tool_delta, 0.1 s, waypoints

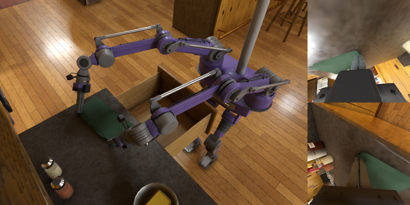R -363 869 671, -16 75 -64, 45 63 63, 2. L -186 870 498, -61 73 29, -66 -27 -70, 2. Camera 1149, 1 77 64, 100 -1 0

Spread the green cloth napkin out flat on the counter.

R501493505501505489498 L502508502496495517498
